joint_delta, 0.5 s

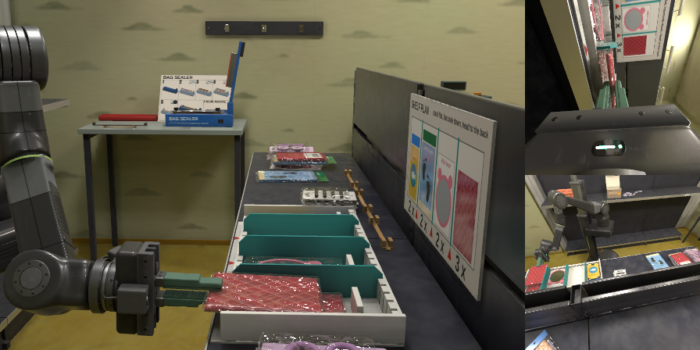R joints 122 73 69 -62 -67 123, -209 -724 35, 39 -92 -4, 1 -4 100, 8. Torso joints 479. Base. Camera -819 -1061 342, 89 39 -22, 40 -92 0

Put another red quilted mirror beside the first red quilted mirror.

R501506498497502497499 B500500500
